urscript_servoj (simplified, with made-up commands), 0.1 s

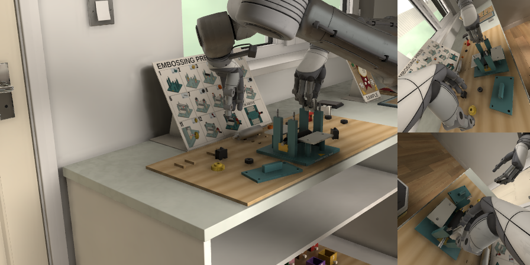R joints 82 54 -61 120 96 -68 -11, 555 -49 917, 13 -15 -98, -4 99 -16, 15, tips 16 35 134, 25 66 135, 6 65 135, -11 61 131. L joints 118 87 -112 119 126 -42 -22, 569 280 956, 0 0 -100, -49 87 0, 62, tips 12 -12 134, 25 -90 136, 7 -90 135, -12 -90 131. Torso joints 555. Base. Camera -282 1229 1281, 69 -67 -29, -70 -71 -3
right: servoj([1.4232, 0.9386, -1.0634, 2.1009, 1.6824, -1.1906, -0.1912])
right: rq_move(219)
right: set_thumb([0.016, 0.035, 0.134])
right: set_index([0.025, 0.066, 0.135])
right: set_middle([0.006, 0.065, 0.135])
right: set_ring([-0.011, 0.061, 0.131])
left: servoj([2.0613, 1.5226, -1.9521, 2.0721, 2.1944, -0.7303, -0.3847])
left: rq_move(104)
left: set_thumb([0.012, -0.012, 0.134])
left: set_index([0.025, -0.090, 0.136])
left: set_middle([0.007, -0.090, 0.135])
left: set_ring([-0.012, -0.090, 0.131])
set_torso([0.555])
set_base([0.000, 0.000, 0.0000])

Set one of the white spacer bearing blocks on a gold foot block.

right: servoj([1.4228, 0.9379, -1.0647, 2.0997, 1.6813, -1.1919, -0.1920])
right: rq_move(254)
right: set_thumb([0.013, 0.047, 0.130])
right: set_index([0.024, 0.059, 0.133])
right: set_middle([0.006, 0.061, 0.133])
right: set_ring([-0.011, 0.062, 0.131])
set_base([0.000, 0.000, -0.0004])
